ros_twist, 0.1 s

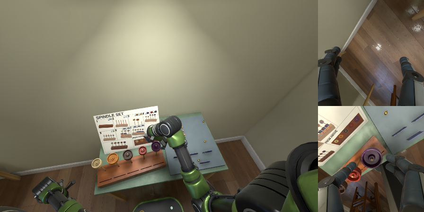R 423 -40 1037, 0 0 -100, -50 -86 0, 65, tips 0 -42 145, 12 41 147, -12 41 146. L 322 558 740, 30 29 -91, -71 -57 -42, 126, tips 0 75 145, 12 -74 147, -12 -74 147. Base. Head -9 49. Camera 110 -10 1716, 65 -10 -75, -15 -99 0

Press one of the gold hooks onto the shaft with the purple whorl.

right_twist: {linear: {x: 0.000, y: 0.000, z: 0.000}, angular: {x: 0.00, y: 0.00, z: 0.00}}
right_gripper: {position: 0.066}
right_thumb: {thumb_x: 0.000, thumb_y: 0.000, thumb_z: 0.000}
right_index: {index_x: 0.000, index_y: 0.000, index_z: 0.000}
right_middle: {middle_x: 0.000, middle_y: 0.000, middle_z: 0.000}
left_twist: {linear: {x: 0.000, y: 0.000, z: 0.000}, angular: {x: 0.00, y: 0.00, z: 0.00}}
left_gripper: {position: 0.126}
left_thumb: {thumb_x: 0.000, thumb_y: 0.000, thumb_z: 0.000}
left_index: {index_x: 0.000, index_y: 0.000, index_z: 0.000}
left_middle: {middle_x: 0.000, middle_y: 0.000, middle_z: 0.000}
cmd_vel: {linear: {x: 0.000, y: 0.000}, angular: {z: 0.00}}
head: {pan: 0.00, tilt: 0.00}
